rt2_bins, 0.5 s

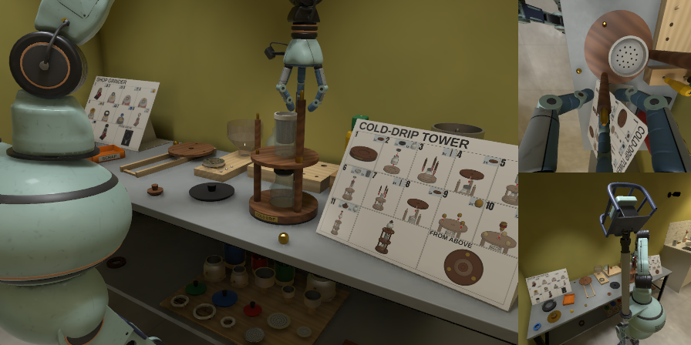R 381 -328 306, 0 0 -100, 87 -50 0, 36, tips 0 -26 146, 22 12 146, -22 12 146. Base. Camera -472 -760 473, 79 51 -34, 54 -84 0

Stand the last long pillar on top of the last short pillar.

0 128 128 143 128 128 128 186 128 128 129 128 128 128 128 128 128 128 128 128
